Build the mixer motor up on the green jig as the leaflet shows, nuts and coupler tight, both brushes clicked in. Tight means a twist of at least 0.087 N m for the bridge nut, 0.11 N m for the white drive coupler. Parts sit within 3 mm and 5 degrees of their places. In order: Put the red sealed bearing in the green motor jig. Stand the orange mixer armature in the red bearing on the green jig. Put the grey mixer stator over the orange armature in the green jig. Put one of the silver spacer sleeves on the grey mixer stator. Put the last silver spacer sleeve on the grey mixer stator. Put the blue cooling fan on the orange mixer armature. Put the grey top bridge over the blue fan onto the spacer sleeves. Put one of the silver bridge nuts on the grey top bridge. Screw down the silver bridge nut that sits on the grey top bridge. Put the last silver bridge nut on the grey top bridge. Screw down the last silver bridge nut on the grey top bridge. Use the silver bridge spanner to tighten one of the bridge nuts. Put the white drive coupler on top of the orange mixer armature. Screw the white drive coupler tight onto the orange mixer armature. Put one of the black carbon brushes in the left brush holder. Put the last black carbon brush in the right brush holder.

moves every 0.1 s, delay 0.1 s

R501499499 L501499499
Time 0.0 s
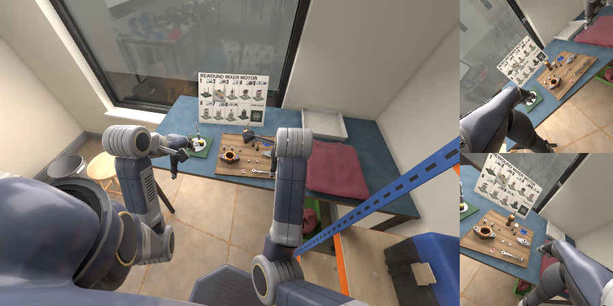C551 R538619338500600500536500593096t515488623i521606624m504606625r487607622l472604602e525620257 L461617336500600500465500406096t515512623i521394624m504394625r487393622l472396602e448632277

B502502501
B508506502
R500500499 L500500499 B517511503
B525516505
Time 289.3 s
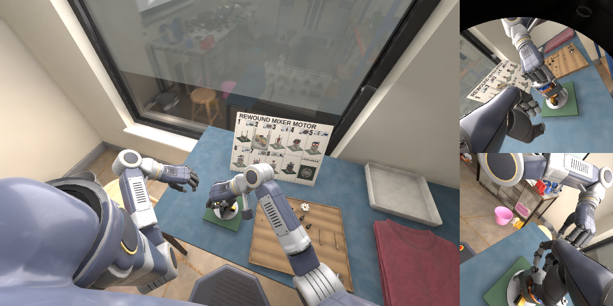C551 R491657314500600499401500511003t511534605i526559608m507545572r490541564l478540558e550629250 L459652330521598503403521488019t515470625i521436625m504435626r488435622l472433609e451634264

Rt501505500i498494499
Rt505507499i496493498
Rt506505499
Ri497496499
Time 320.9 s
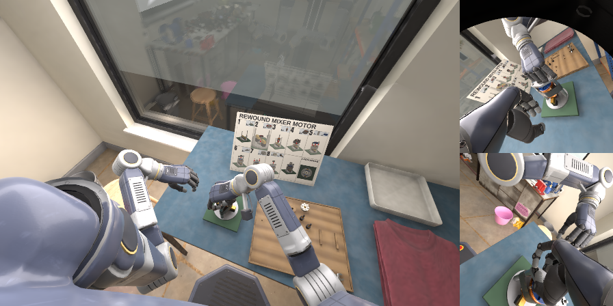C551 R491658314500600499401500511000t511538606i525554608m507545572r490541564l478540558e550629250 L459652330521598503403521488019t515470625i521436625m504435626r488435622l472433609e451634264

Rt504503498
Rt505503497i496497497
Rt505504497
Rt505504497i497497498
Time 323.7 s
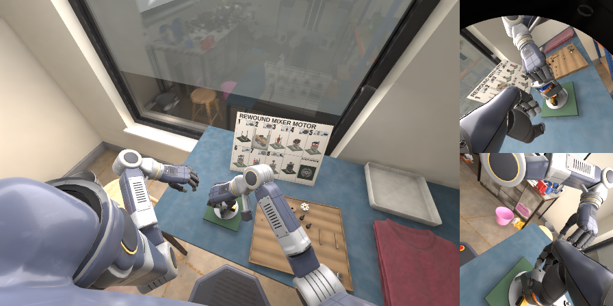C550 R491658313500600499401500511000t519537604i519556607m507545572r490541564l478540558e551629250 L460652330521598503403521488019t515470625i521436625m504435626r488435622l472433609e451634265

Rt498497500i502505500
Rt494499500i506501500
Rt490501500i508498500
Rt490502501i508496501
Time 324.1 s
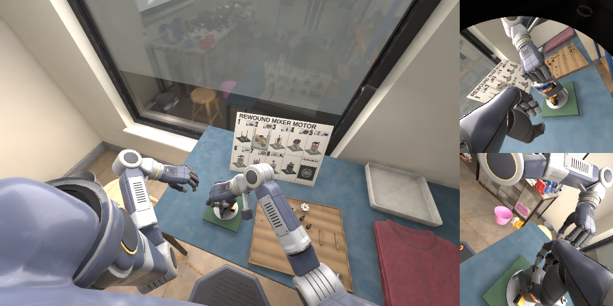C551 R491658314500600499401500511004t515534604i522561608m507545572r490541564l478540558e550629250 L459652329520598503403521488019t515470625i521436625m504435626r488435622l472433609e451634264

Rt495503501i504495500
Rt500505500i499494499
Rt505507499i496493498
Rt506505499i496494498
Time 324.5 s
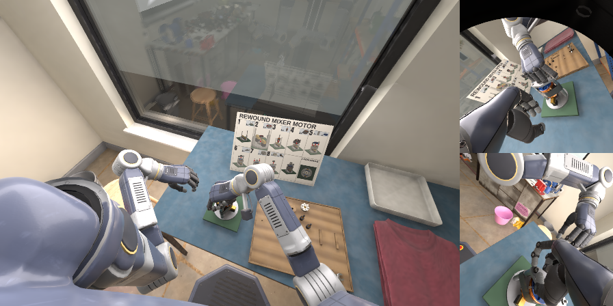C551 R491658314500600499401500511000t509538605i527555607m507545572r490541564l478540558e550629250 L460652330521598503403521488019t515470625i521436625m504435626r488435622l472433609e451634264

hold
Ri497497498
Rt504503498i497497498
Rt504503497i496497497
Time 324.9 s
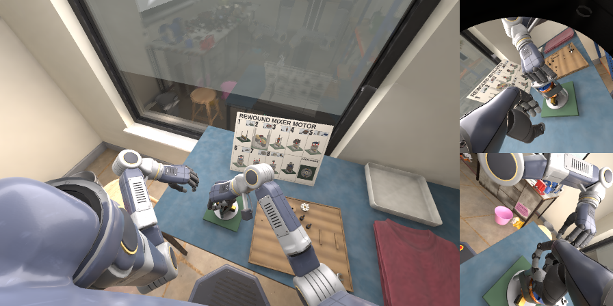C551 R491658314500600499401500511000t512538606i525554608m507545572r490541564l478540558e550629250 L459652330521598503403521488019t515470625i521436625m504435626r488435622l472433609e451634264

Rt505503497
Ri496497498
Rt504504497
hold
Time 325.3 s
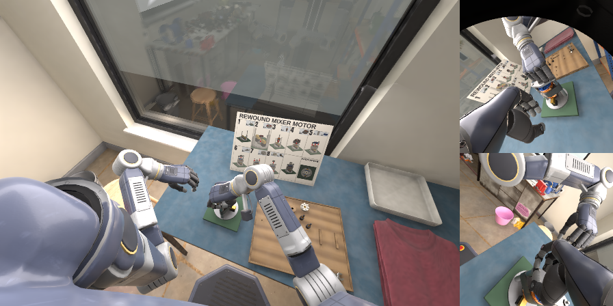C550 R491658314500600499401500511000t516536606i520555608m507545572r490541564l478540558e551629250 L460652330521598503403521488019t515470625i521436625m504435626r488435622l472433609e451634265

Rt502500499i499501500
Rt502499499i499504500
Rt502498499i499506500
Rt499497500i500506500
Rt495498500i504503500
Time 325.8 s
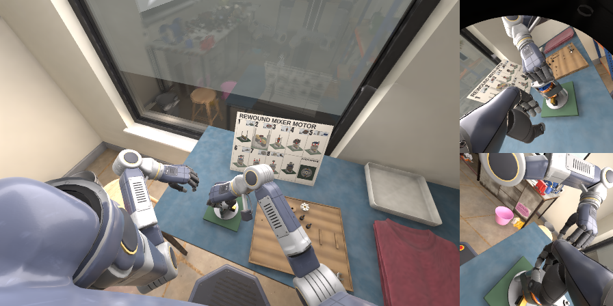C550 R491658314500600500401500511001t519535605i518558608m507545572r490541564l478540558e551629250 L460652330521598503403521488019t515470625i521436625m504435626r488435622l472433609e451634265

Rt491500500i507499500
Rt490502500i509496500
Ri506495500
Rt498504500i501495499
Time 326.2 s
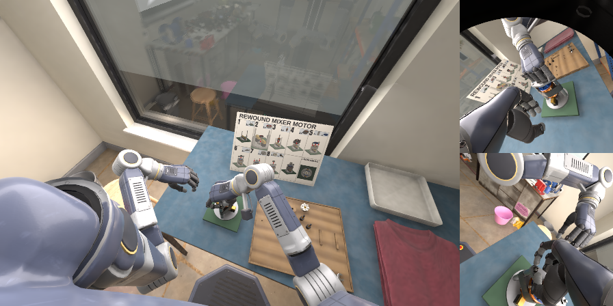C551 R491658314500600499401500511003t511534605i525560608m507545572r490541564l478540558e550629250 L459652329521598503403521488019t515470625i521436625m504435626r488435622l472433609e451634264

Rt503506499i496494498
Rt505507499i495493498
Rt505504499i497495499
Ri498496499
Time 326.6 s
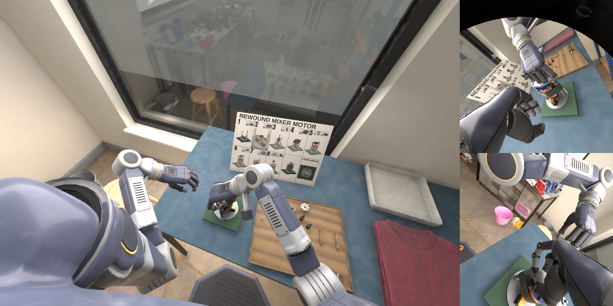C551 R491658314500600499401500511000t510538605i525555607m507545572r490541564l478540558e550629250 L459652330521598503403521488019t515470625i521436625m504435626r488435622l472433609e451634264

Rt504504498
Ri498497498
Rt503504498i497497498
Rt504503498
hold
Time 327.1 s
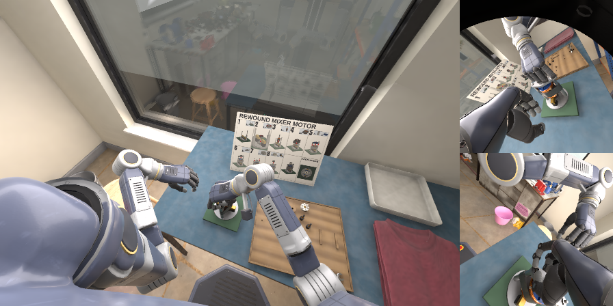C551 R491657314500600499401500511000t512538606i524555608m507545572r490541564l478540558e550629250 L460652330521598503403521488019t515470625i521436625m504435626r488435622l472433609e451634265

Ri498497498
Rt503504498
Rt500499499i500502500
Rt499498499i501505500
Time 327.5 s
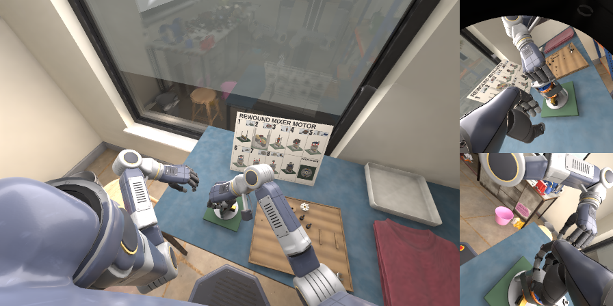C550 R491658314500600499401500511000t515537606i521555608m507545572r490541564l478540558e550629250 L460652330521598503403521488019t515470625i521436625m504435626r488435622l472433609e451634265

Rt498497499i502505500
Rt497498500i503503500
Rt495499500i504500500
Rt494501500i504498500
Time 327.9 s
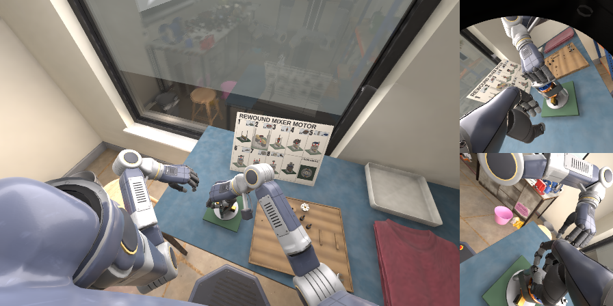C551 R491658314500600499401500511003t513534605i524560608m507545572r490541564l478540558e550629250 L460652330520598503403521488019t515470625i521436625m504435626r488435622l472433609e451634264

Ri504498500
Rt499503500i501496499
Rt503505500i498494499
Rt505507499i495493498
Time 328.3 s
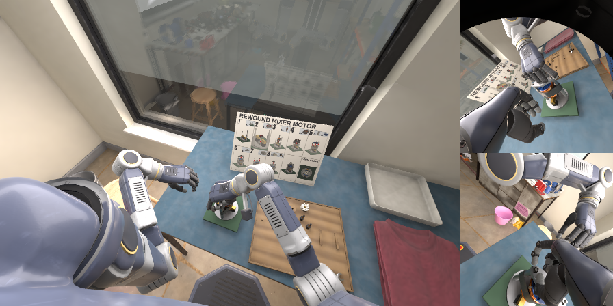C551 R491658314500600499401500511000t508536605i528557607m507545572r490541564l478540558e550629250 L459652330521598503403521488019t515470625i521436625m504435626r488435622l472433609e451634264

Rt505505499
hold
hold
hold
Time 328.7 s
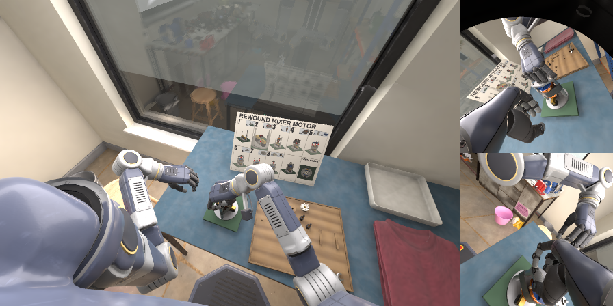C551 R491658314500600499401500511000t512538606i525554608m507545572r490541564l478540558e550629250 L460652330521598503403521488019t515470625i521436625m504435626r488435622l472433609e451634264

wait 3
Rt503504498
hold
Rt502504497
Rt499502498i499499499
Rt497499499i502503500
Rt496498499i503504500
Rt498497499i501505500
Rt503497500i497504500
Rt507497500i494503500
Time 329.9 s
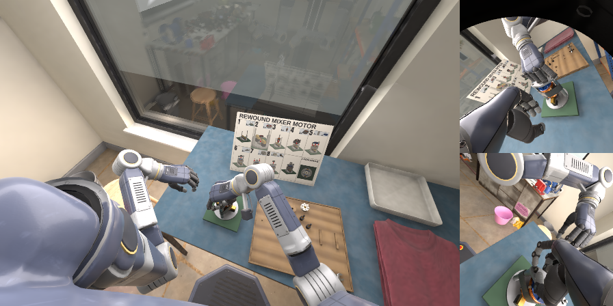C551 R491658314500600499401500511000t509536605i527558608m507545572r490541564l478540558e550629250 L460652330521598503403521488019t515470625i521436625m504435626r488435622l472433609e451634264

Rt508498500i494502500
Rt499500500i500501500
Rt501498501i497502500m500499502r500499501l500500501
Rt501498502r500500502
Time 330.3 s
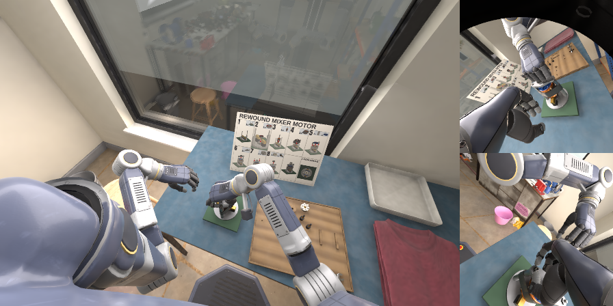C551 R491658314500600499401500511004t516534605i521561608m507545572r490541564l478540558e550629250 L459652330521598503403521488019t515470625i521436625m504435626r488435622l472433609e451634264

Ri497501500r500500502
R500500499501497500500i498500500r500500501l500499501
R500499499502494500500
R501499498502491500500
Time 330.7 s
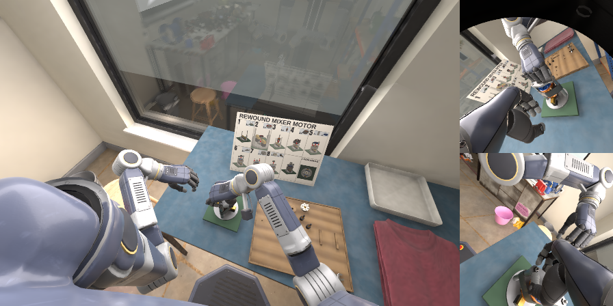C551 R491658314500600500400500510006t517532606i519563608m507544574r490541566l478540559e550629250 L460652330521598503403521488019t515470625i521436625m504435626r488435622l472433609e451634264

R501499498503489501500l501500500
R500499499504487501500
R500499499504485501500
R501499499504485501500
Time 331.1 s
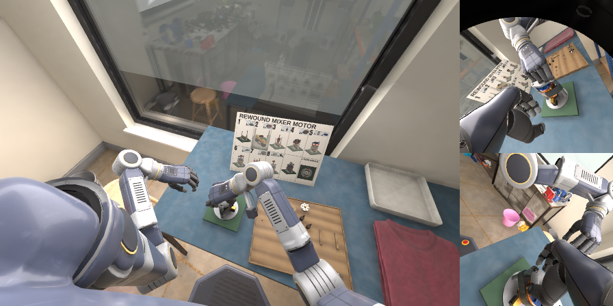C551 R491658314499600504400499493006t517532607i518563608m507544574r490541566l479539560e551628252 L459652330521598503403521488019t515470625i521436625m504435626r488435622l472433609e451634264

R500499498504486501500
R500499498503488500500
R500499498503490500500
R500499498503491501500
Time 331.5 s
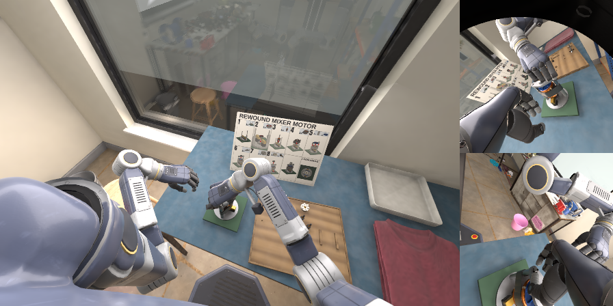C551 R491657314497600509404500472006t517532607i518563608m507544574r490541566l479539560e551626256 L459652330521598503403521488019t515470625i521436625m504435626r488435622l472433609e451634264

R500499499502493501500
R501500499501495500500
R501500498501497500500
R500500498
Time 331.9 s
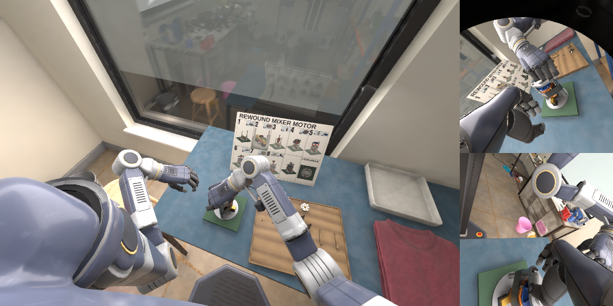C551 R491657314495599512408500461006t517532607i518563608m507544574r490541566l479539560e551625257 L460652330521598503403521488019t515470625i521436625m504435626r488435622l472433609e451634264

R500500499500499500500
hold
hold
hold
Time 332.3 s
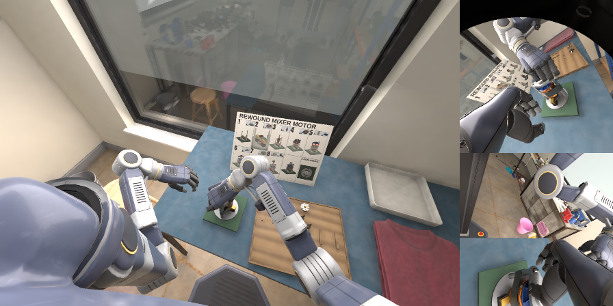C551 R491658314495599512409500459006t517532607i518563608m507544574r490541566l479539560e551625258 L460652329521598503403521488019t515470625i521436625m504435626r488435622l472433609e451634264

R501499499
R501499500500501500500
R501500500
R501501499
R501502499
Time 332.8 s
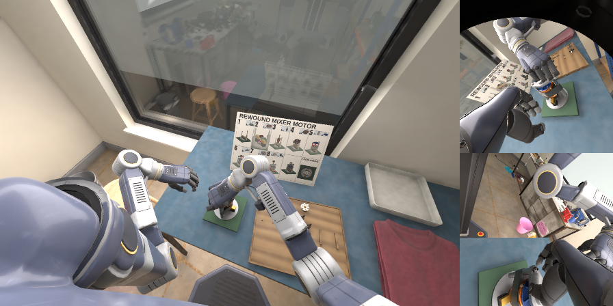C551 R491658315495599512408500460006t517532607i518563608m507544574r490541566l479539560e551625258 L460652330521598503403521488019t515470625i521436625m504435626r488435622l472433609e451634264

R501502499
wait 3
Rt500502500i500497500
Rt500505500i500495500
Ri501495500
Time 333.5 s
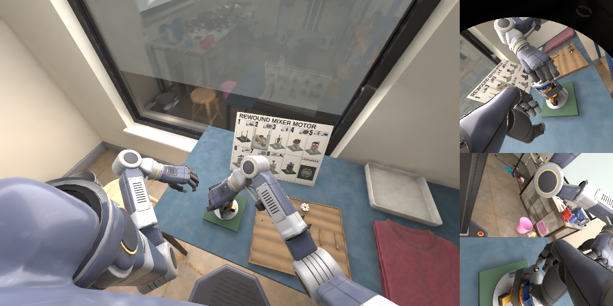C551 R491658315495599512408500460006t517532606i518562608m507544574r490540566l479539560e551625258 L459652330521598503403521488019t515470625i521436625m504435626r488435622l472433609e451634264

Ri500500499
hold
Rt501502498i501494497r500500499l500500499
Rt501507495i502487494m500500497r500500497l500500497
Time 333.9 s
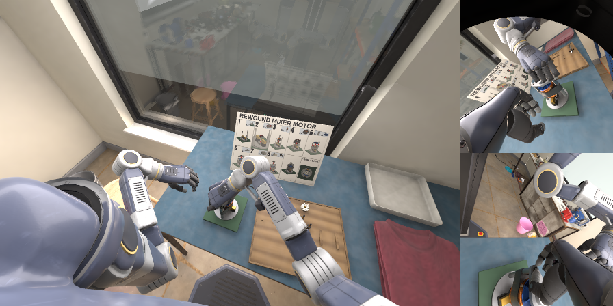C551 R491658315495599512408500460002t517536606i518562608m507544574r490540566l479539560e551625258 L460652330521598503403521488019t515470625i521436625m504435626r488435622l472433609e451634264

Rt502513492i503482490l501500497
Ri503486492m499500497r500500497
Rt502514493i503486493m500500497r500500497l501501497
Rm500500497
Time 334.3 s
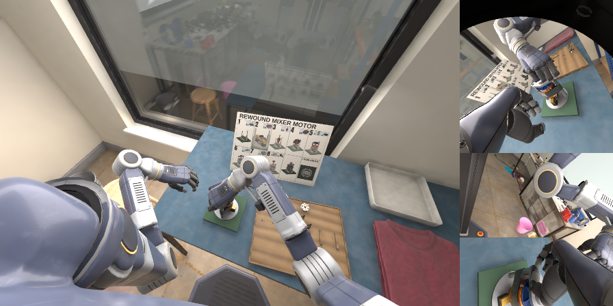C551 R491658315495599512408500460000t517536605i520557607m507544571r490540563l479539557e551625258 L460652330521598503403521488019t515470625i521436625m504435626r488435622l472433609e451634264

Ri503486492m500500497r500500497
R501502499500504500500m500500497r500500497l500500498
R501502499500509500500
R501502499501511500500m500500497r500501497l500500498
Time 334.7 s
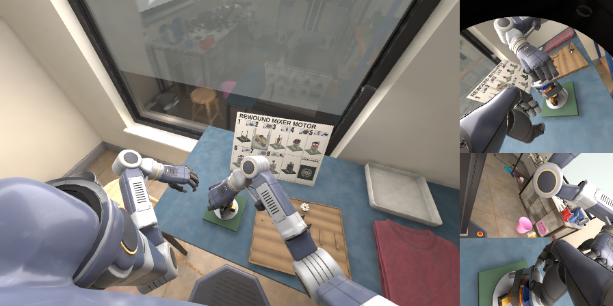C551 R491658315495599512407500462000t516536606i519557607m506544568r490540560l479540554e551626257 L460652330521598503403521488019t515470625i521436625m504435626r488435622l472433609e451634264

R501502499501511500500
R501502499500512500500t504514492m500500497l500501499
R501501499500512500500
R502501499500511500500m500501498r500501499l500501499
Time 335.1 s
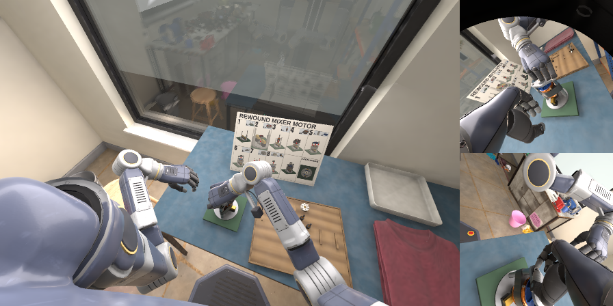C551 R491658315497599514402500479000t516536606i519557607m507544565r490541557l479540552e551628253 L460652330521598503403521488019t515470625i521436625m504435626r488435622l472433609e451634264

R502502499500511500500
R502502499500512500500
R502502499500512500500t504514491r499501499l500501500
R502502499500512500500
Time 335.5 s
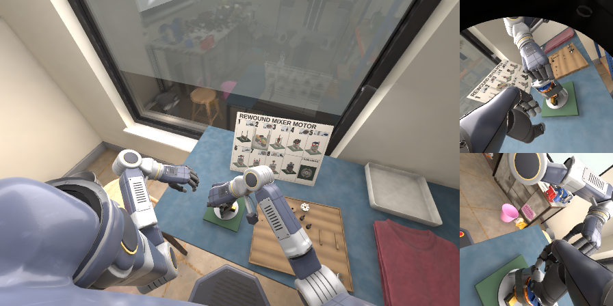C551 R491658315500599514400500496000t516537606i519556607m507545563r490542556l479541551e551629248 L460652330521598503403521488019t515470625i521436625m504435626r488435622l472433609e451634264

R502502499500512500500
R502502499500512500500
R502501499500512500500
R502501499500511500500
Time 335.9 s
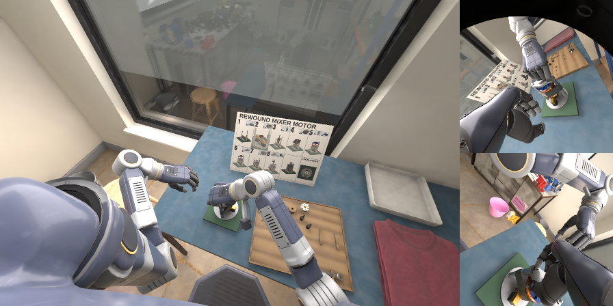C551 R491658315502599514401500514000t516537606i519556607m507545563r490543556l478542551e551631244 L460652330521598503403521488019t515470625i521436625m504435626r488435622l472433609e451634264

R502501499500511500500
R501501498500512500500
R501501498500512500500
R501502498500512500500
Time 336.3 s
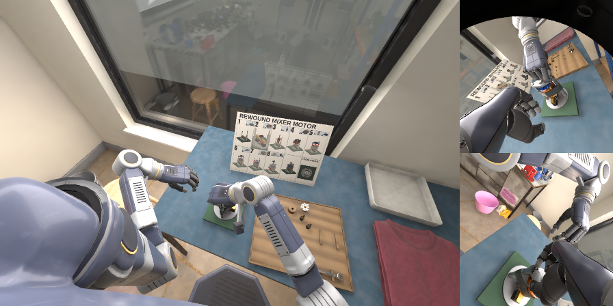C551 R492658315504599513405500530000t516537606i519556607m507545563r490543556l478542551e551632241 L460652330521598503403521488019t515470625i521436625m504435626r488435622l472433609e451634264

R501502498501512500500
R501502498500511500500t504514491i502487493
R501501498500511500500
R501502498500512500500
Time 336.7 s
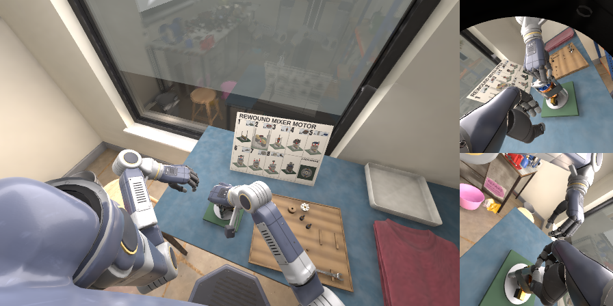C551 R492658315507599512411500546000t516537606i519556607m507545563r490543556l478542551e551632238 L460652330521598503403521488019t515470625i521436625m504435626r488435622l472433609e451634264

R500502496500512500500
R500502496500511500500
R500502496500511500500
R500502496500511500500
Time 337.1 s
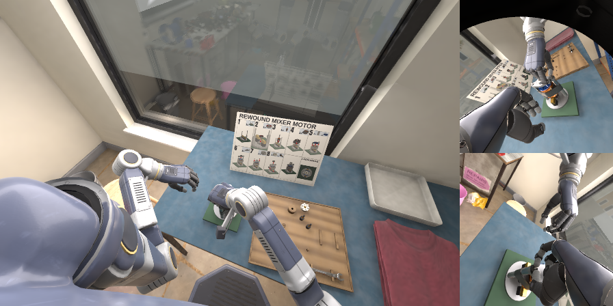C551 R492658315509599511421500561000t517537606i522556607m507545563r490543556l478542551e551633236 L459652330521598503403521488019t515470625i521436625m504435626r488435622l472433609e451634264

R500502496499511500500
R500502496499511500500
R500502496500511500500t505514491
R500502496500508500500
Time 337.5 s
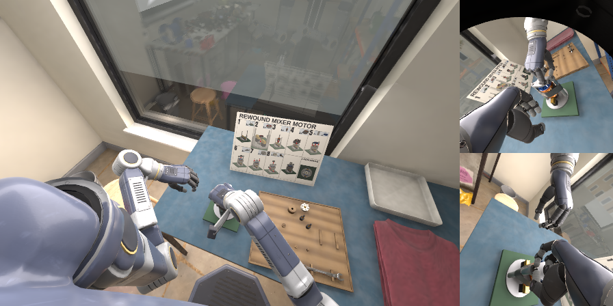C551 R492658315510599509432500574000t516537606i522556607m507545563r490543556l478542551e550633235 L459652330521598503403521488019t515470625i521436625m504435626r488435622l472433609e451634264

hold
hold
R500499499500500500500
hold
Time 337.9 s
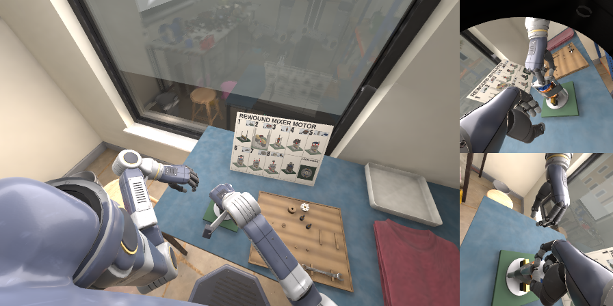C551 R492658315511599509438500578000t517537606i522556607m507545563r490543556l478542551e550633234 L459652330521598503403521488019t515470625i521436625m504435626r488435622l472433609e451634264

hold
Rt506515490i499487492
Rt506514491
Rt503507496i499493496
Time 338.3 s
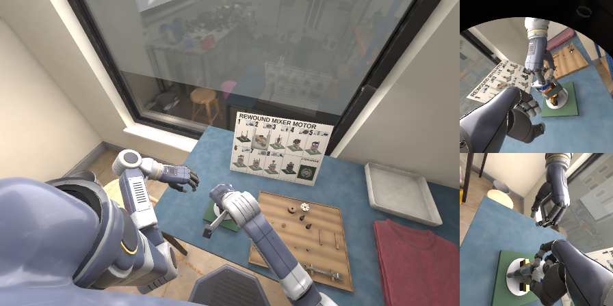C551 R492658315511599509438500578000t517537606i522556607m507545563r490543556l478542551e550633235 L460652330521598503403521488019t515470625i521436625m504435626r488435622l472433609e451634264

Rt499500500i501500500
Rt499498500i501501500
Rt499497500i501503500
Rt500495501i501505500
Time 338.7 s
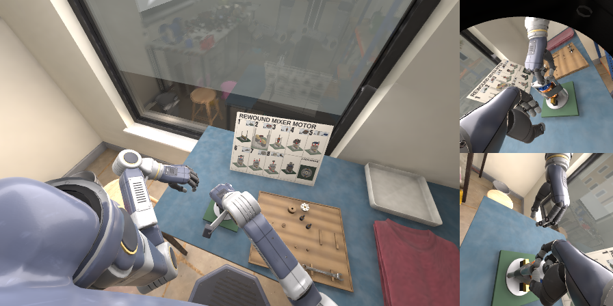C551 R492658315511599509438500578000t517536606i521556607m507545563r490543556l478542551e550633235 L459652330521598503403521488019t515470625i521436625m504435626r488435622l472433609e451634264

R501500499t500497500i500505500m500499503r500499502l500499501
Ri498504500m500499506r500499504l500498503
Rt501499500l501498506
R501498498500498500500i498501500m500500506r500499506l500499503
